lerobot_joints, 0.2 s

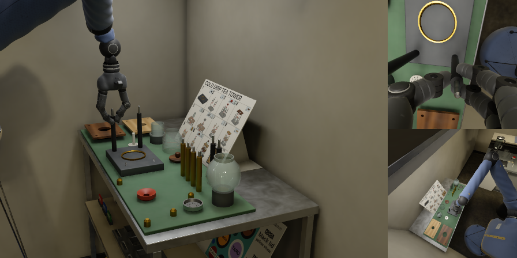R joints 126 19 -116 123 -61 21 -1, 590 14 173, 0 1 -100, -97 -23 -1, 1, tips 0 -12 177, 15 15 178, -15 8 176. Torso joints 599. Base. Camera 482 -1605 643, 24 92 -31, 97 -25 1
{"j1.pos": 125.6, "j2.pos": 18.5, "j3.pos": -115.5, "j4.pos": 123.1, "j5.pos": -60.5, "j6.pos": 20.6, "j7.pos": -0.7, "grip.pos": 0, "thumb_x.pos": 0.0, "thumb_y.pos": -11.6, "thumb_z.pos": 176.5, "index_x.pos": 15.2, "index_y.pos": 15.0, "index_z.pos": 177.7, "middle_x.pos": -15.2, "middle_y.pos": 8.2, "middle_z.pos": 175.8, "t1.pos": 599.2, "forward.pos": 0.0, "left.pos": 0.0, "turn_left.pos": 0.0}

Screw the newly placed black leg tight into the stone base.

{"j1.pos": 125.2, "j2.pos": 18.5, "j3.pos": -114.8, "j4.pos": 123.2, "j5.pos": -61.6, "j6.pos": 20.7, "j7.pos": 10.9, "grip.pos": 0, "thumb_x.pos": 0.0, "thumb_y.pos": 11.4, "thumb_z.pos": 164.5, "index_x.pos": 15.2, "index_y.pos": -4.7, "index_z.pos": 168.9, "middle_x.pos": -15.2, "middle_y.pos": 3.9, "middle_z.pos": 173.7, "t1.pos": 599.8, "forward.pos": 0.0, "left.pos": 0.0, "turn_left.pos": 0.0}
